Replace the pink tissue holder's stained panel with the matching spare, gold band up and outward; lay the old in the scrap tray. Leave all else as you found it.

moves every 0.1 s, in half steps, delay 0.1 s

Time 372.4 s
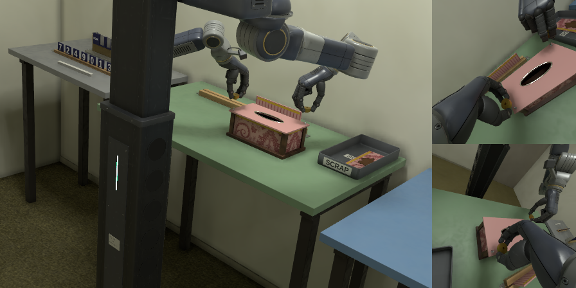C523 R595652699500600500401500487019t516530624i524563625m506565625r490542556l478542551e608592632 L537653716500600501429501429018t515470624i524436625m506436625r490457556l478458551e450635719

R500508496 L500510496
R500508496 L500510498
R500508496 L498510498
R500508496500500502500 L498510496
R500508496 L498510498
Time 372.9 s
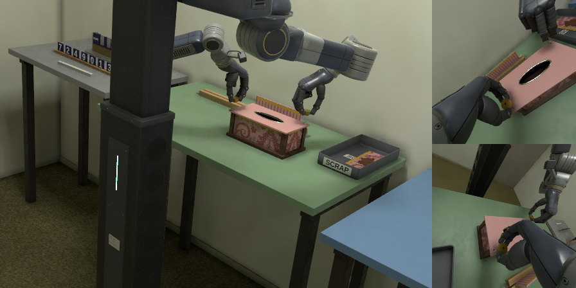C523 R595655698500600500401500487019t516530624i524563625m506565625r490542556l478542551e608594632 L537655716500600500429500429018t515470624i524436625m506436625r490457556l478458551e449636717

R500508496 L500510498
R498508496 L500510498
R498508496 L498508498
R498508498 L498508498
R500508498 L500508498
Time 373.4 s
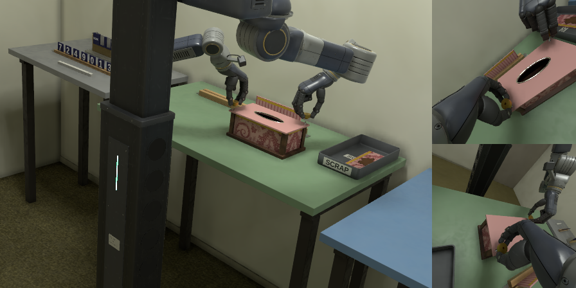C523 R595657698499600500401499487019t516530624i524563625m506565625r490542556l478542551e607595632 L537658716500600500429500429018t515470624i524436625m506436625r490457556l478458551e447636716

R500508498 L500506500
R500508498 L498504502
R500506500e496496508 L496504500
R498504500 L494502498
R496502500 L496502494
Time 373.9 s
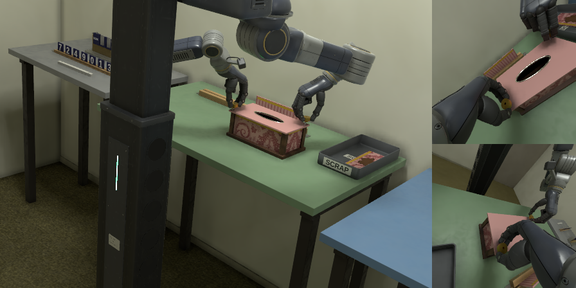C523 R596660698499600500401499487019t516530624i524563625m506565625r490542556l478542551e607596633 L537660716500600500429500429018t515470624i524436625m506436625r490457556l478458551e446636716

R494502498 L500500494
R496500494 L502500496
L504500498
R502500494 L502500500
R504500498 L498500500t502490497
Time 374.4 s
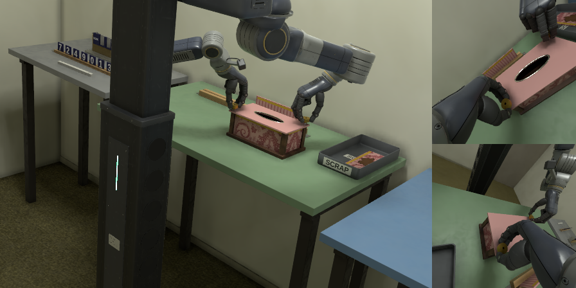C523 R595661698499600500401499487019t515530624i524563625m506565625r490542556l478542551e607596632 L537661716500600500429500429018t515470624i524436625m506436625r490457556l478458551e446636715

R502500500 L496502500
R498500502i499497499m500494497r500501500 L498502498
R498502500 L498502498
R498502498 L498502498
R498502496
